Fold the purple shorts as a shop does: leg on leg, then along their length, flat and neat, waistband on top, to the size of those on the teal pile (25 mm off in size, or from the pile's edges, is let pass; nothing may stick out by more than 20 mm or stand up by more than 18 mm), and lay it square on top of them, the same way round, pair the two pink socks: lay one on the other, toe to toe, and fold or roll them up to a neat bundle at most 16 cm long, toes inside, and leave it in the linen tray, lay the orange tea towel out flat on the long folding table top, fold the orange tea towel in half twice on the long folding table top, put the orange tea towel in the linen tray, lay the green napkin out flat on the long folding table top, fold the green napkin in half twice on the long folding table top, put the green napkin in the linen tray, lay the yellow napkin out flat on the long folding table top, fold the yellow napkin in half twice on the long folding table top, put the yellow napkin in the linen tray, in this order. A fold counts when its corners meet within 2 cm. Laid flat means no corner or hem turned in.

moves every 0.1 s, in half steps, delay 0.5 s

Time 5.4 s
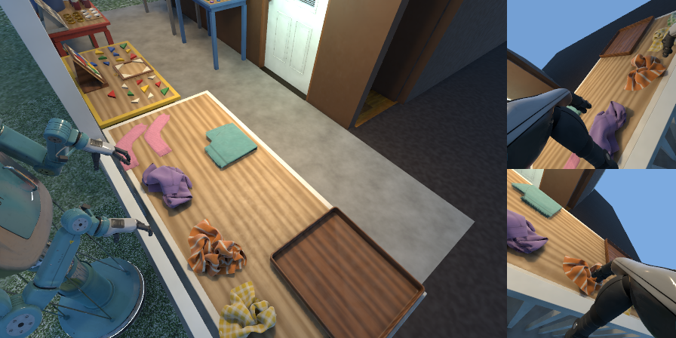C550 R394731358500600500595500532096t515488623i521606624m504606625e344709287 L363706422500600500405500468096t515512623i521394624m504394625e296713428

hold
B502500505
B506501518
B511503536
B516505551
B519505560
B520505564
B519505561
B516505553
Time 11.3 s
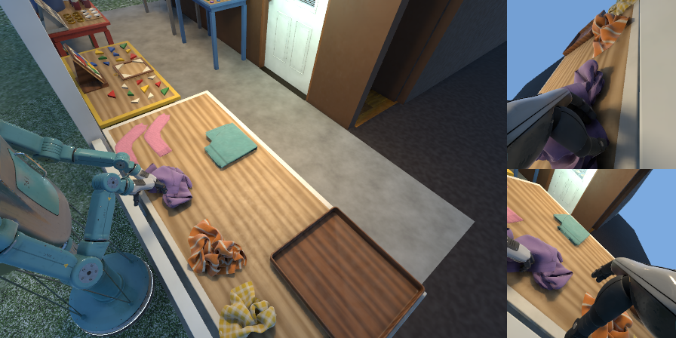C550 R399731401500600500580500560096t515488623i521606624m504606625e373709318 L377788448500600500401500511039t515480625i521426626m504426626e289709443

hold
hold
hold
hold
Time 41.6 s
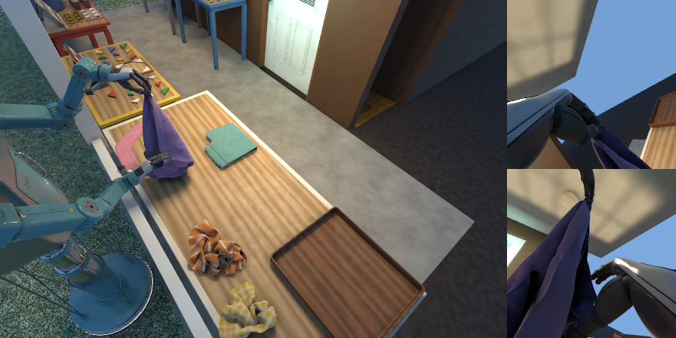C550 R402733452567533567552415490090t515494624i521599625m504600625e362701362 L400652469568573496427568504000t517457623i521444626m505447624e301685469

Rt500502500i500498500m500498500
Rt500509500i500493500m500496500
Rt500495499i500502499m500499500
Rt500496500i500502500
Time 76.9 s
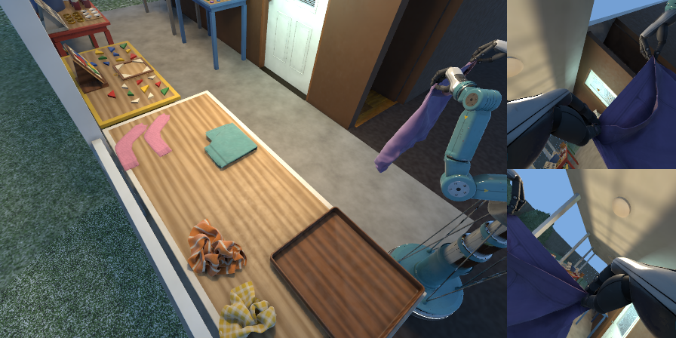C550 R740634520445576534435435540000t515539625i522549625m503548626e846646506 L675634468495576564505565424000t516457623i521445626m505447625e678675383

B532477533
B535474537
B538472540
B541470543
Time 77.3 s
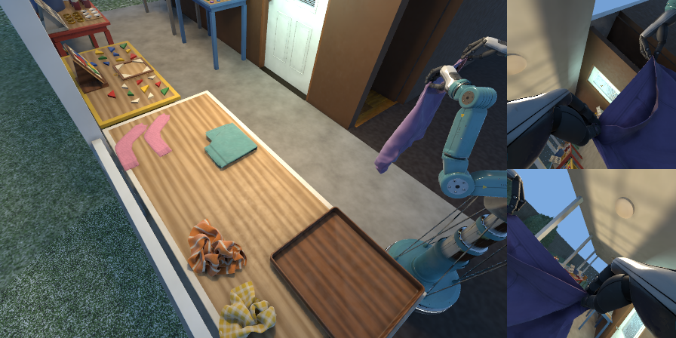C550 R732634527443576531432435536000t515539625i522549625m503548626e838646521 L670634471491576564510565424000t516457623i521445626m505447625e679675387

B544469546
B547467549
B549465551
B551464553
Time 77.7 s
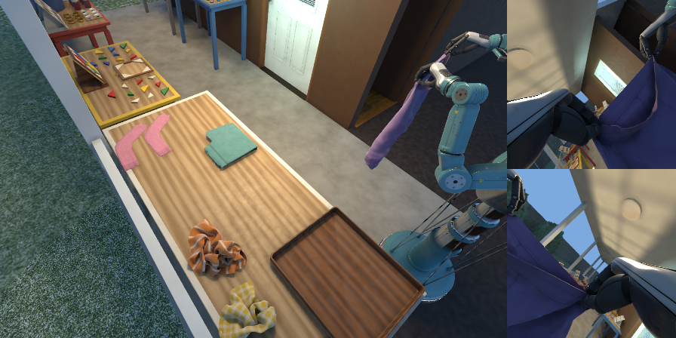C550 R716634538440576525429435528000t515539625i522549625m503548626e822646544 L661634476485576563518565426000t516457623i521445626m505447625e678675393

B554462555
B556461557
B557460559
B558460560
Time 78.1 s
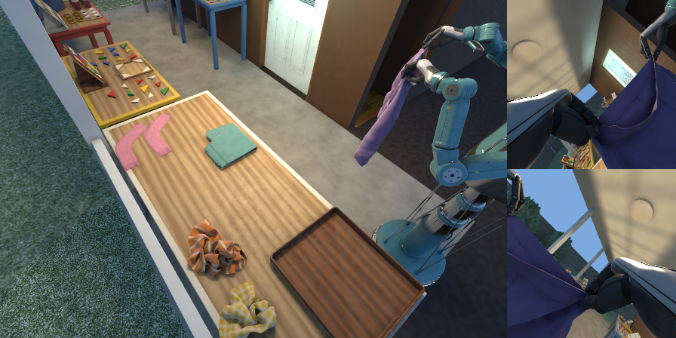C550 R694634549437576516426435518000t515539625i522549625m503548626e796646571 L648634480476576560529565429000t516457623i521445626m505447625e677675401

B559459561
B560458562
B561458563
B561458563
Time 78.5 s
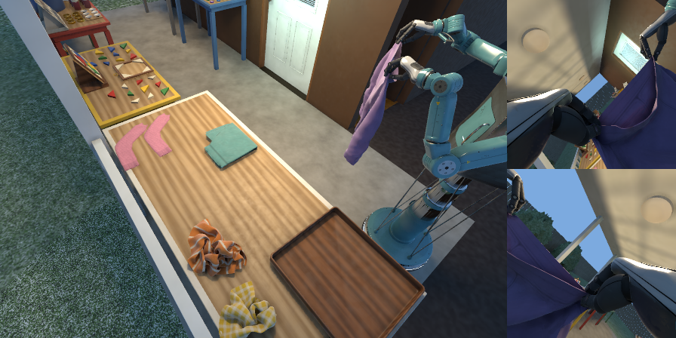C550 R665634559436576505424435505000t515539625i522549625m503547626e762646598 L632634483466576555540565435000t516457622i521445626m505447625e674675410

B561457563
B562457564
B562458563
B561458562
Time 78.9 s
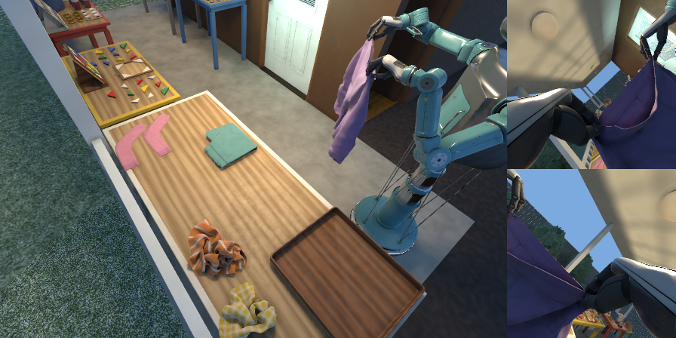C550 R632634564436576493424435491000t515539625i522549625m503547626e720646620 L614634483456576548552565444000t516457622i521445626m505447625e669675419

B559458562
B558459561
B557460559
B556461558
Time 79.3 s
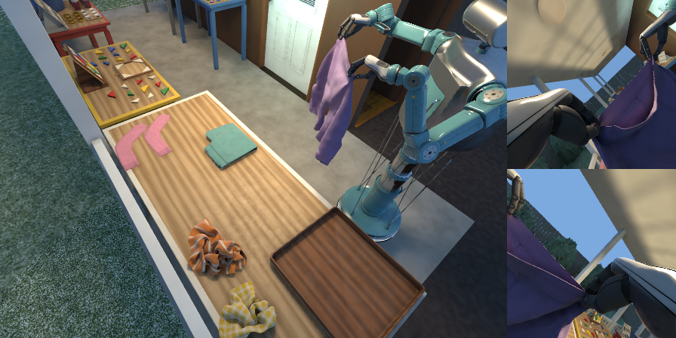C550 R598634562438576481427435476000t515539625i522549625m503547626e673646634 L595634479448576538562565455000t516457622i521445626m505447625e662675427

B554462556
B552464554
B550465552
B548466549
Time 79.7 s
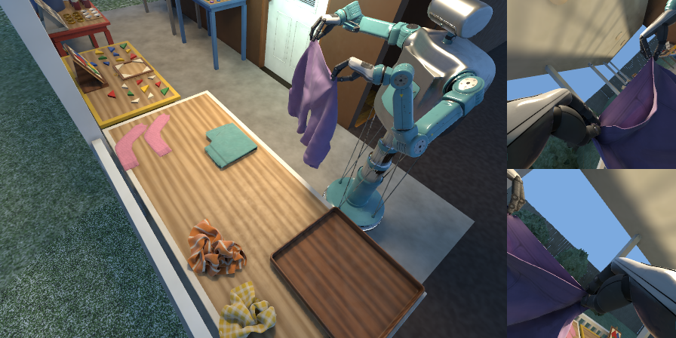C550 R566634554443576469433435463000t515539625i522549625m503547626e626646639 L578634473442576528569565467000t516457622i521445626m505447625e654675433

L501500498 B545467547
B542469544
B539472541
B536474538
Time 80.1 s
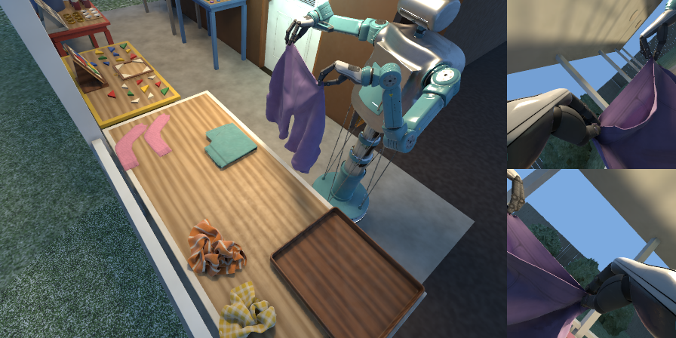C550 R538634542449576460440436452000t515539625i522549625m503547626e584646636 L564634463438576518574564479000t516457622i521445626m505447625e646675437

B533476535
B530478532
B527480528
B523482524
